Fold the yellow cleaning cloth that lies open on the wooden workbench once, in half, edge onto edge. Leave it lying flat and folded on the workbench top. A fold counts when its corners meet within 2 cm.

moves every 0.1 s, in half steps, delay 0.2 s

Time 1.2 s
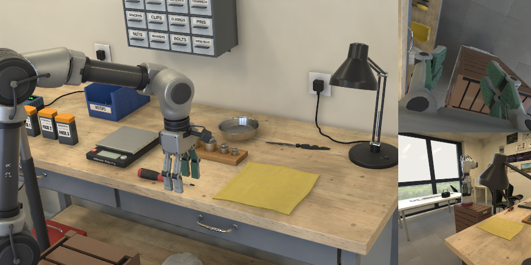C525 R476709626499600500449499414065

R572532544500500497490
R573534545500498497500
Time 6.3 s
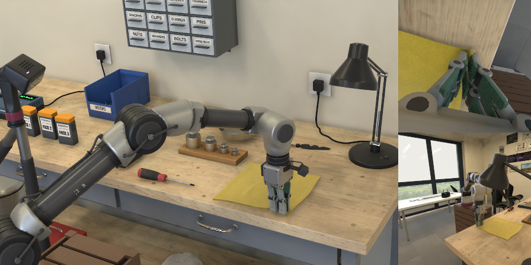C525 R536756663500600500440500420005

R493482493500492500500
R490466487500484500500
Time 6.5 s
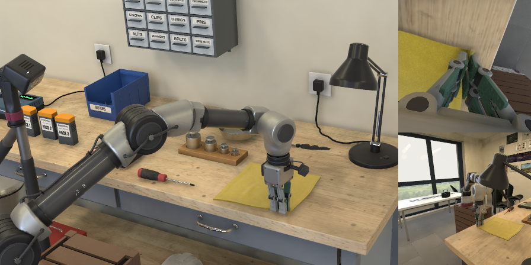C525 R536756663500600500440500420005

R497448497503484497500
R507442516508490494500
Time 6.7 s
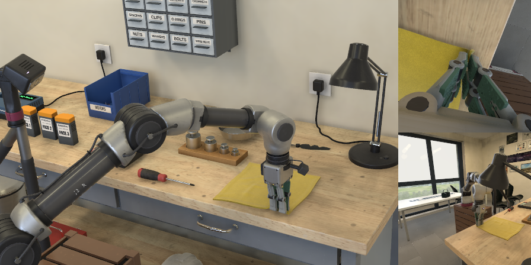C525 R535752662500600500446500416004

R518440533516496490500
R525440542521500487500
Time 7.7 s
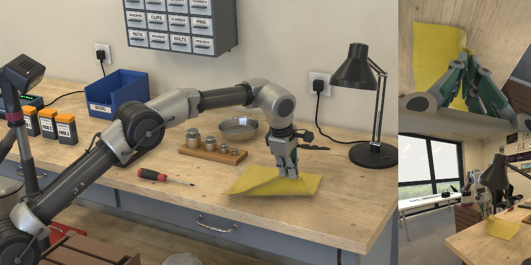C525 R544735676512597520450524417004

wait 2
R508494517510494490500
R521494535521488482500
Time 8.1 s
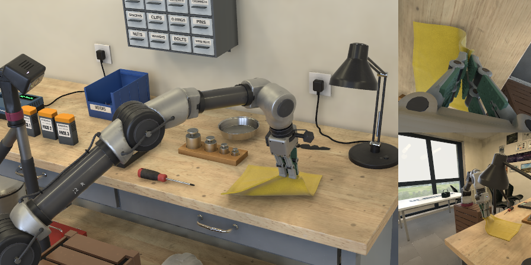C525 R544735676512597521450524417004

R527494544525486477500
R528498545527488476500
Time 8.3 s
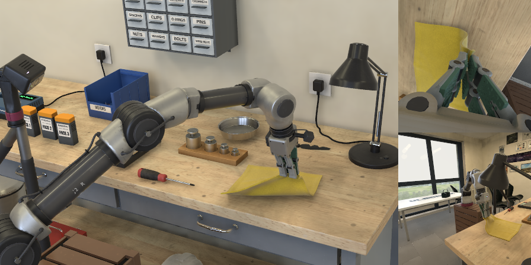C525 R546735679516595526454530417004

R534506554527488476500
R540518562524488476500
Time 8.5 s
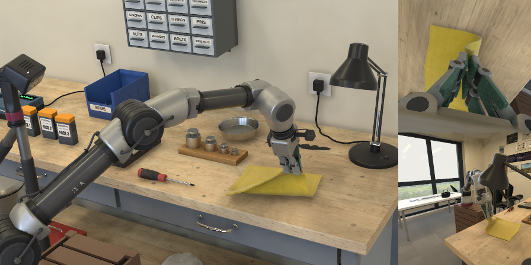C525 R549735684522591535461541418004

R542532565521488479500
R538540561520490483500
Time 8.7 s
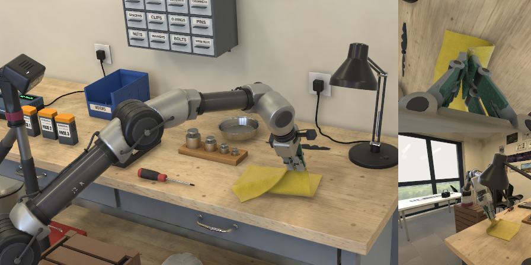C525 R553737689527585544468551421004

R531542548514494489500
R524538538
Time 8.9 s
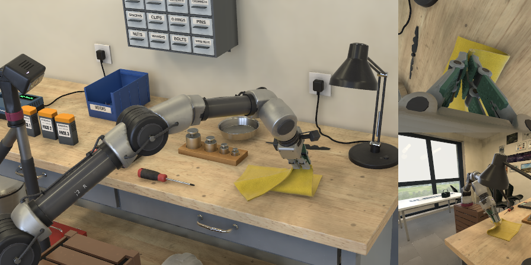C525 R558741696531580551475559423004

R517536528
R511532520503500497500
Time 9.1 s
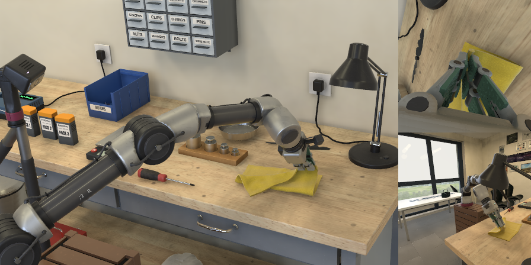C525 R561747702532577555478562425004

R506516511
R501504504501500499518
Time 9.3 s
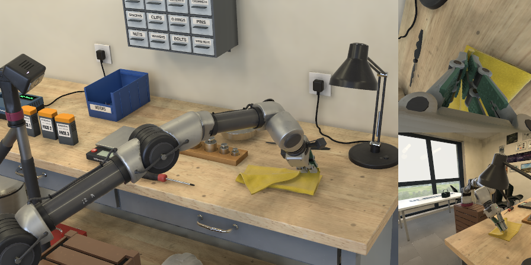C525 R563750704532577555478563425004

hold
hold
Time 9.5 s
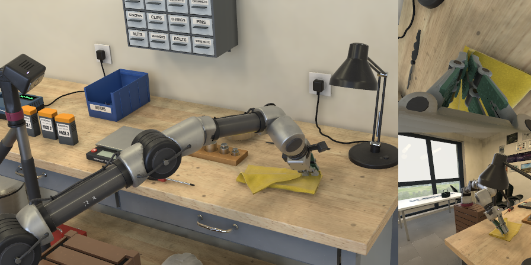C525 R563752705533576555478563426004

hold
hold
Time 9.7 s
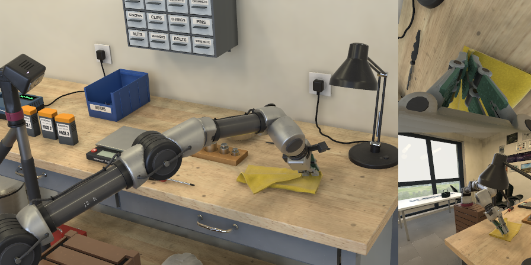C525 R563752705533576555478563426004

R496496499
hold
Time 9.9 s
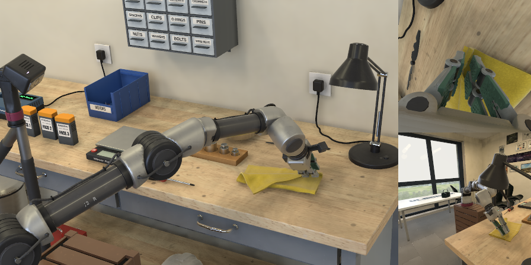C525 R563752705533576556478563426022

hold
hold
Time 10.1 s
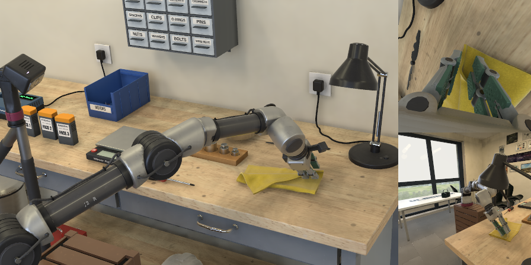C525 R563752705533576556478563426022

R490472490500500500508
R483450480499498499512
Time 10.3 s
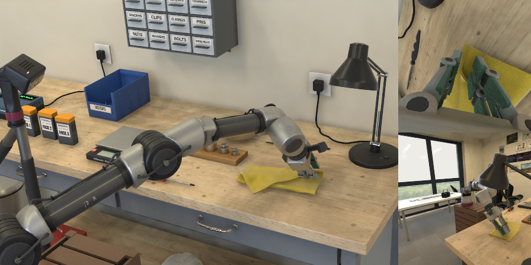C525 R563752705533576556478564426022

R476450473492490500500
R470470473484480501500
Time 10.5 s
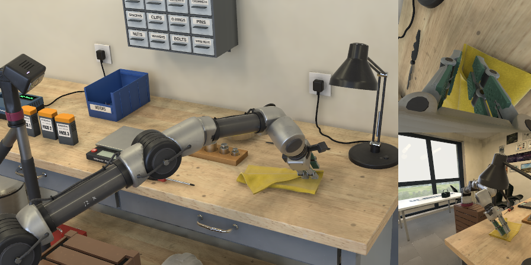C525 R563749704533576556478564426022

R462482476479474501500
R452484480476472501505
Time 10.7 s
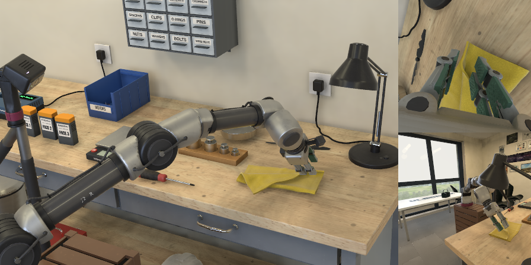C525 R560744701531578554482561423034

R443484486476472501500
R439486484477472503500
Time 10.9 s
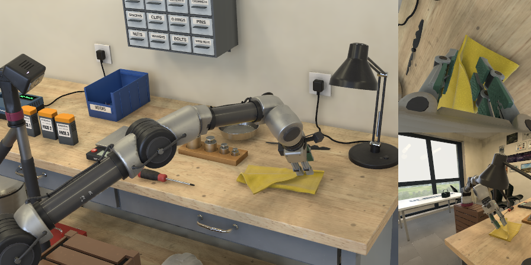C525 R556743699525582551490554417037

R436490484477472503500
R436492484477472503505
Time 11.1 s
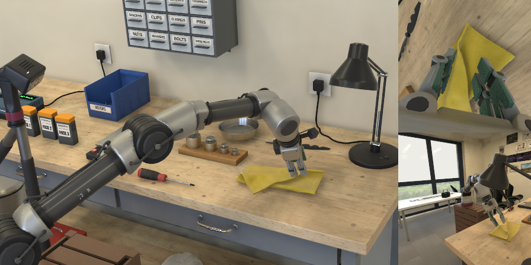C525 R550741697520586546499547412039

R441494486476472501500
R448496484475472503500
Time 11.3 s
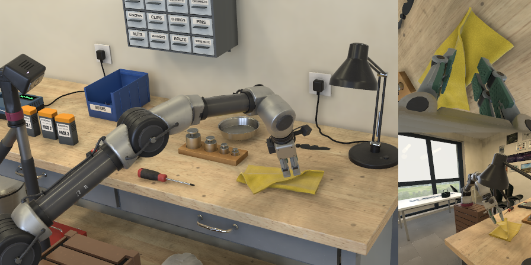C525 R542741695514591540510539408044

R455498486476472504500
R459502487477472503500
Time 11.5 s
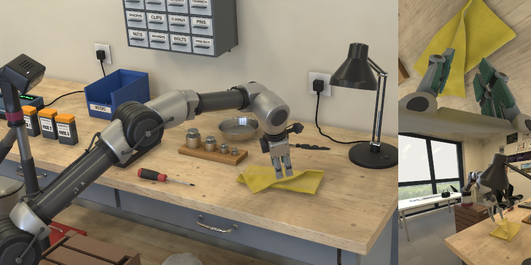C525 R538740693511593535517533407044

R460504486476472501500
R460506486476472501500
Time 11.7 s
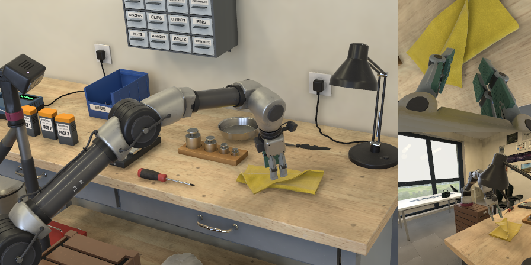C525 R534741692507596528526525407044

R459506487476472501500
R460508486476474501500
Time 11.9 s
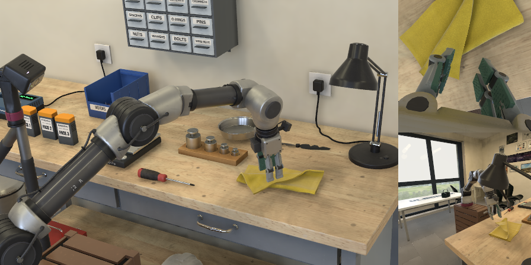C525 R530741690504598520536517408044

R460510486477474503500
R463512486477474503500
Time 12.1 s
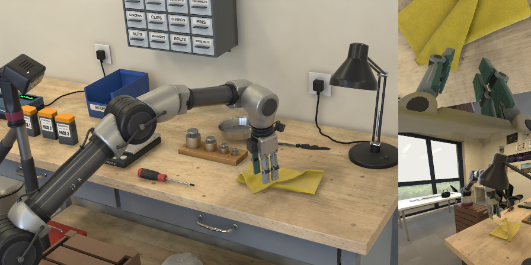C525 R526742689502599512545510411044

R476506490484484501500
R490500499494494500500
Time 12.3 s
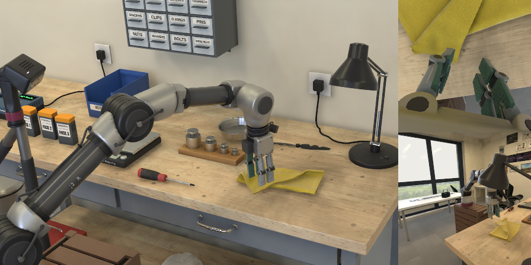C525 R522744687501600504553503415044

hold
hold
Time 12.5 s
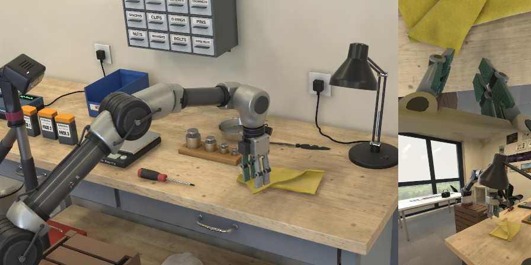C525 R521745687500600500557500418044

hold
hold
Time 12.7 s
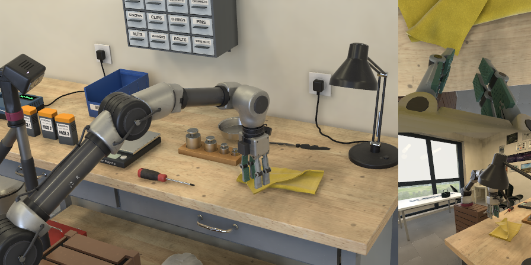C525 R521745687500600500557500418044

R493512510500506500493
R491528520500510500488
R493540521500510500500
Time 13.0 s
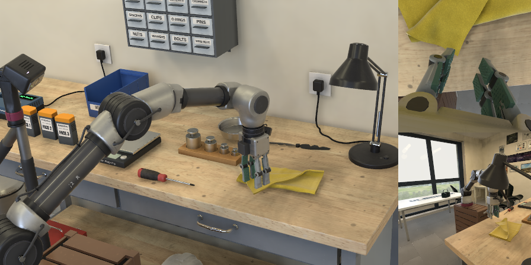C525 R521745687500600500557500418044

R496540513501510499500
R494534506
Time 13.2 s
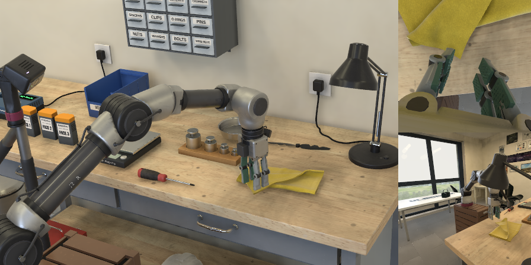C525 R520749690500600500554500416044

R496524501
R497512500500500500500
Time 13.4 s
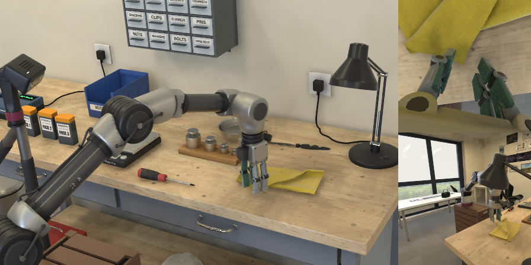C525 R520754691500600500550500414032

hold
hold
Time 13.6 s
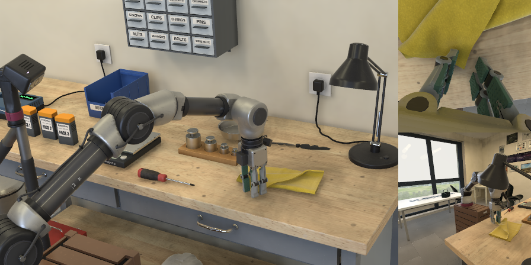C525 R519757691500600500550500414032

hold
R497500500500500500492
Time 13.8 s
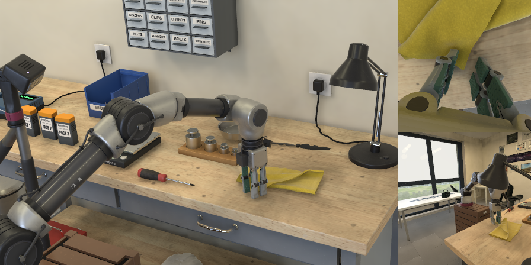C525 R519757691500600500550500414032

hold
R496500501500500500484
hold
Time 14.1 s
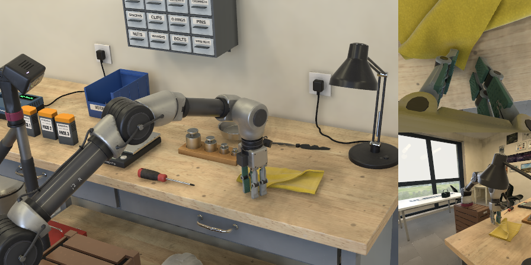C525 R519757691500600500550500414032

R496500501499500499488
hold
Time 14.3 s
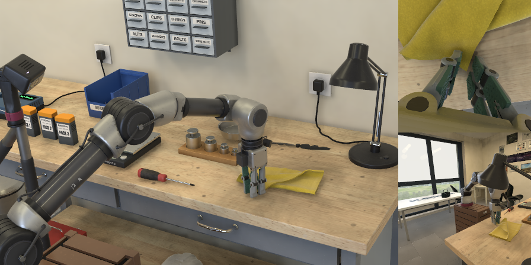C525 R519757691500600501550501414016

R496500501499500501495
hold
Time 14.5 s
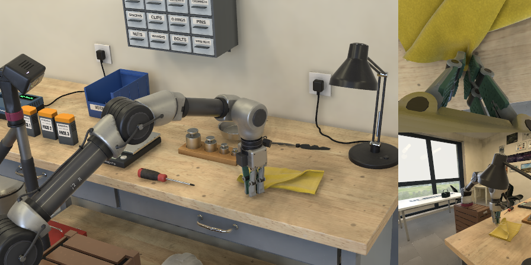C525 R519757691500600500550500414009

R496500501
hold
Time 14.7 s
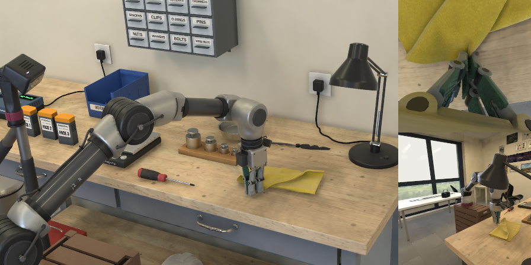C525 R519757691500600500550500414004

R494500503
R494500503500500500490
R494500503
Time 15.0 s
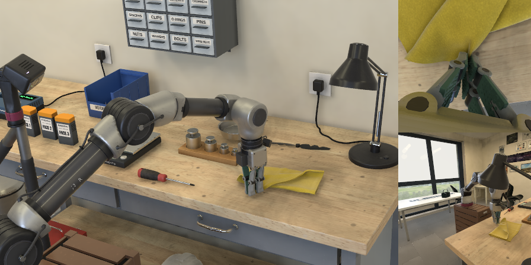C525 R519757692500600500550500414004

hold
R494496503500502500500
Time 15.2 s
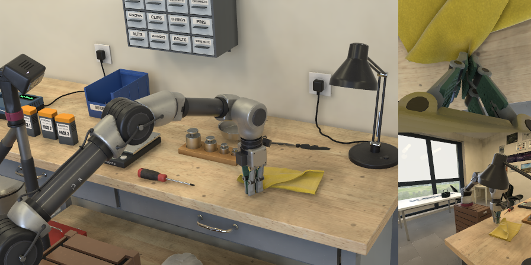C525 R519757692500600500550500414003

R496478504504508501500
R497456508506518503500
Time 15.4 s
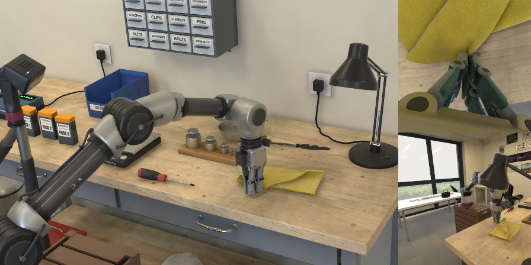C525 R519757692500600500550500413003

R499444516508526506500
R497444525510528507500
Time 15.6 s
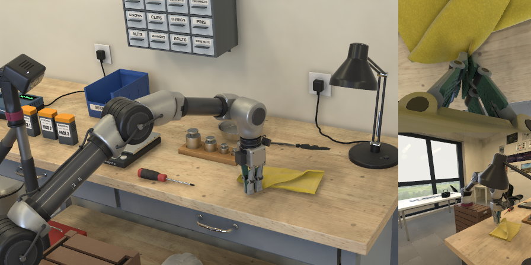C525 R519754693499600502546502411003

R497452534511530506500
R494458540511532506500
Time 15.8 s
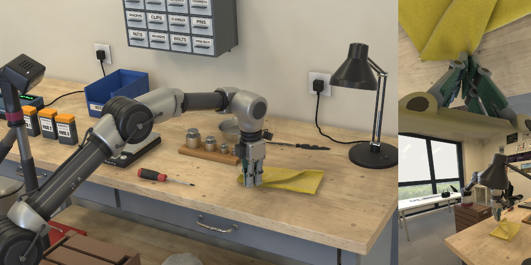C525 R519748695498600505537505407003

R494470540511532506500
R496476538513532507500
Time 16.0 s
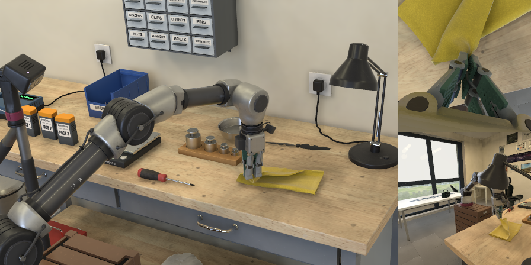C525 R519744699496600509526510404003

R496480538513532507500
R496482538511532506500
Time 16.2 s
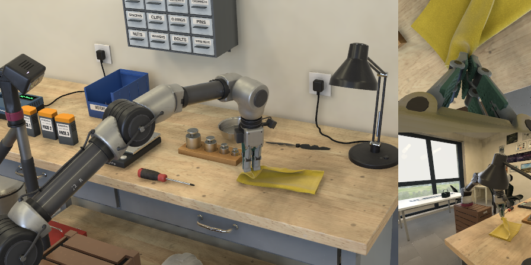C525 R518741703495599513514514402003

R494488542511532506500
R496490541513530504500
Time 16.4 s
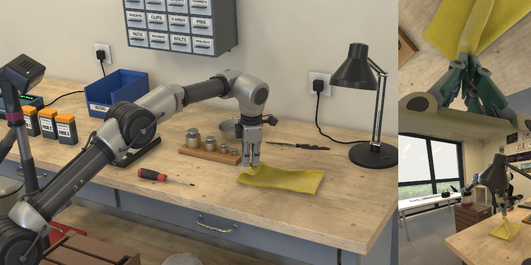C525 R518739708495598518502518402003

R496494527508518503500
hold
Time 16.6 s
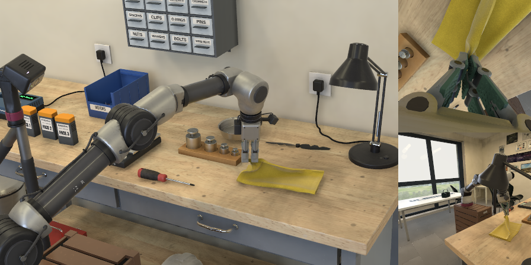C525 R518738712495597522490522403003

hold
hold
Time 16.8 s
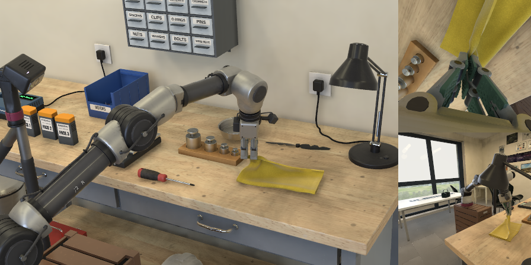C525 R518738715495597525485524404003

R497496500500502500500
hold
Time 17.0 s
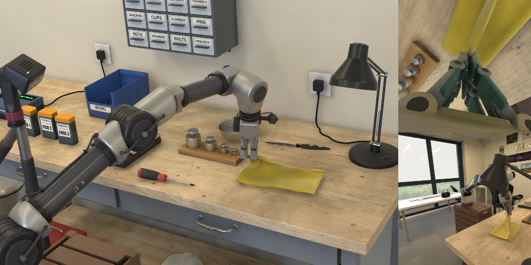C525 R518738715495597525485524404003

hold
R494498514504514501500
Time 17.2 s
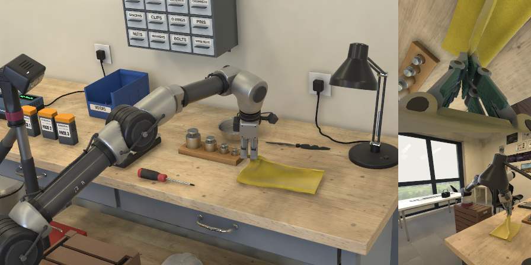C525 R518738715495597525485524404003

R493502530510528504500
R491510542511534506500
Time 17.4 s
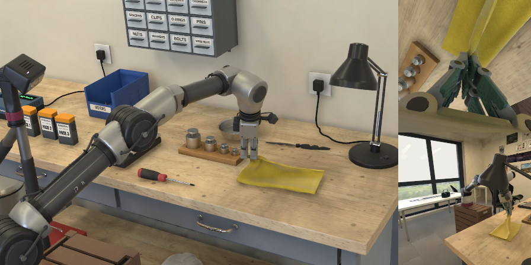C525 R518738716496597526481525405003

R493520549511534506500
R491534554510528504500
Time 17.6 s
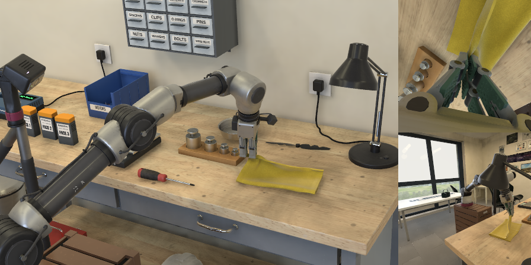C525 R517740722497595531466528410003

R493542549508522503500
R493544538506514503500
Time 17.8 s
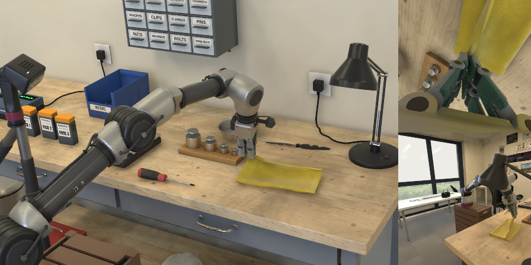C525 R516744726498594533458530414003

R494536525
R497522511
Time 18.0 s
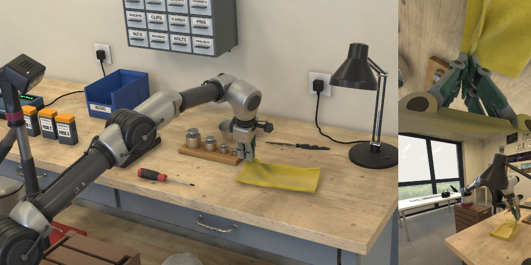C525 R516749730499594535453530417003

R497506503501500499519
hold
